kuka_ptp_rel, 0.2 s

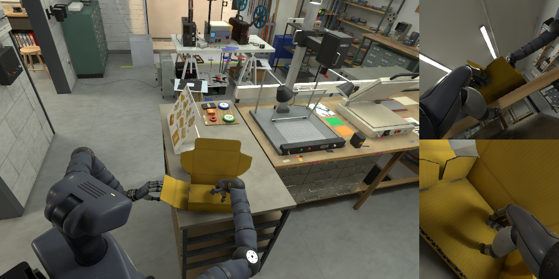R joints 76 17 -75 64 83 -57 -17, 655 2 878, 0 0 -100, 51 86 0, 44, tips 15 17 125, 21 76 125, 4 77 125, -13 77 122, -27 79 109. L joints 81 59 -148 100 -108 -86 174, 456 221 871, 65 -73 -23, -14 18 -97, 57, tips 15 -10 124, 21 -83 125, 4 -82 125, -13 -84 122, -27 -86 110. Torso joints 635. Base. Camera 3 -386 1860, 62 47 -63, 65 -76 8

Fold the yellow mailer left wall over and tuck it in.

R: PTP_REL {A1 -0.11, A2 -0.06, A3 -0.03, A4 -0.14, A5 -0.02, A6 0.11, A7 -0.11}
R: GRIP(45.3)
R: SET_thumb({thumb_x -1.1, thumb_y 0.5, thumb_z -0.4})
L: PTP_REL {A1 2.82, A2 0.91, A3 -0.04, A4 2.15, A5 0.27, A6 3.13, A7 0.00}
L: GRIP(58.1)
SET_torso({t1 1.3})
